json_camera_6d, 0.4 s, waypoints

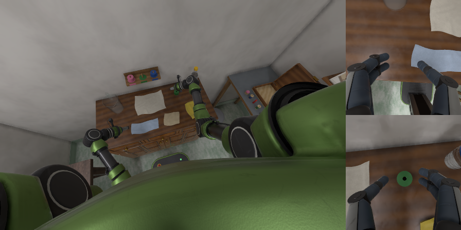R 34 -237 1004, -15 -13 98, 96 -25 12, 64, tips 0 -41 145, 12 40 147, -12 41 147. L -368 101 819, -11 1 99, 96 -25 11, 60, tips 0 39 145, 12 -38 146, -12 -38 146. Base. Camera 1052, 0 -42 -91
{"right": {"position": [0.034, -0.237, 1.004], "rotation": [-0.231, -0.960, -0.161, 0.961, -0.251, 0.116], "gripper": 0.064, "thumb": [0.000, -0.041, 0.145], "index": [0.012, 0.040, 0.147], "middle": [-0.012, 0.041, 0.147]}, "left": {"position": [-0.368, 0.101, 0.819], "rotation": [-0.246, -0.969, -0.023, 0.963, -0.247, 0.111], "gripper": 0.060, "thumb": [0.000, 0.039, 0.145], "index": [0.012, -0.038, 0.146], "middle": [-0.012, -0.038, 0.146]}, "base": [0.000, 0.000, 0.000]}

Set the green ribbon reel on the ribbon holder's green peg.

{"right": {"position": [0.036, -0.211, 1.054], "rotation": [-0.230, -0.960, -0.159, 0.962, -0.249, 0.111], "gripper": 0.055, "thumb": [0.000, -0.034, 0.145], "index": [0.012, 0.035, 0.146], "middle": [-0.012, 0.036, 0.147]}, "left": {"position": [-0.368, 0.101, 0.819], "rotation": [-0.246, -0.969, -0.023, 0.963, -0.247, 0.111], "gripper": 0.060, "thumb": [0.000, 0.040, 0.145], "index": [0.012, -0.038, 0.146], "middle": [-0.012, -0.038, 0.146]}, "base": [0.000, 0.000, 0.000]}
